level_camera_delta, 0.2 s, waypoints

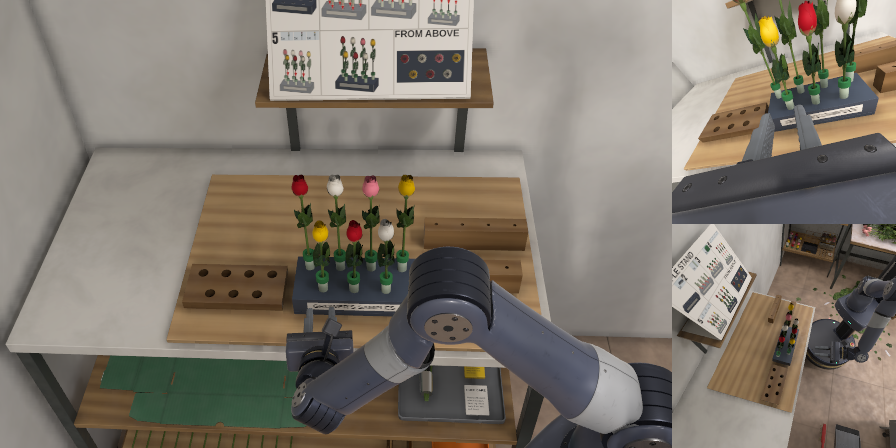R -78 1044 780, -2 27 96, 100 0 2, 28. Base. Camera 2014, -3 72 69, 100 5 0

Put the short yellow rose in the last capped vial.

done
